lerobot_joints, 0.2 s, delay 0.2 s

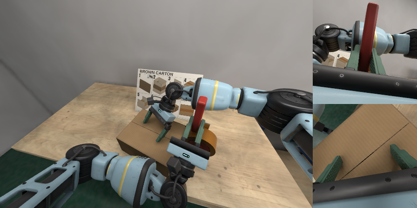R joints 114 20 -99 83 -56 65 -70, 478 22 920, -32 49 -81, 84 55 0, 109. L joints 79 5 -98 113 -68 -81 -88, 406 -130 1067, 76 -39 52, -47 -88 4, 23. Torso joints 416. Base. Head 0 41. Camera 192 -1 1331, 75 0 -66, 0 -100 0
{"right_j1.pos": 114.4, "right_j2.pos": 19.8, "right_j3.pos": -98.6, "right_j4.pos": 83.1, "right_j5.pos": -56.2, "right_j6.pos": 65.5, "right_j7.pos": -70.1, "right_grip.pos": 99, "left_j1.pos": 79.5, "left_j2.pos": 4.6, "left_j3.pos": -97.5, "left_j4.pos": 113.3, "left_j5.pos": -68.0, "left_j6.pos": -80.7, "left_j7.pos": -88.1, "left_grip.pos": 21, "t1.pos": 416.1, "forward.pos": 0.0, "left.pos": 0.0, "turn_left.pos": 0.0, "pan.pos": 0.1, "tilt.pos": 41.4}

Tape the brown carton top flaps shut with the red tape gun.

{"right_j1.pos": 114.2, "right_j2.pos": 19.1, "right_j3.pos": -99.0, "right_j4.pos": 82.2, "right_j5.pos": -56.2, "right_j6.pos": 66.1, "right_j7.pos": -70.2, "right_grip.pos": 100, "left_j1.pos": 83.0, "left_j2.pos": 4.6, "left_j3.pos": -94.8, "left_j4.pos": 117.0, "left_j5.pos": -63.2, "left_j6.pos": -80.4, "left_j7.pos": -93.3, "left_grip.pos": 0, "t1.pos": 415.0, "forward.pos": 0.1, "left.pos": 0.2, "turn_left.pos": 0.0, "pan.pos": 0.1, "tilt.pos": 41.4}
